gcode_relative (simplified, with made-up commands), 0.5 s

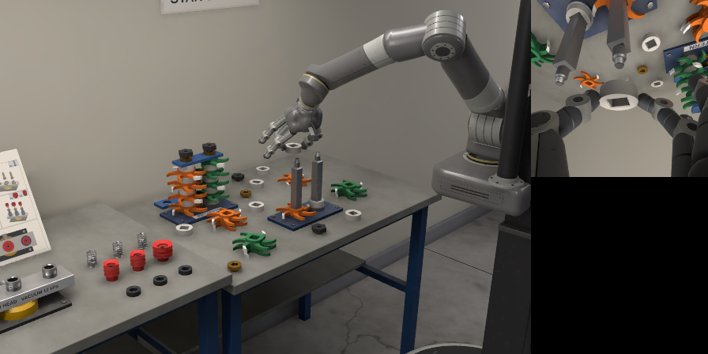R 592 251 248, 49 -24 -84, 50 87 4, 46, tips 0 -37 175, 30 94 176, 0 33 178, -30 95 176. Base. Camera -705 1824 903, 63 -70 -35, -74 -67 1

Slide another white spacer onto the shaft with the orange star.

G91 G1 X-27.3 Y14.5 Z-1.8 A0.1 B-0.1 C9.2 S31.7
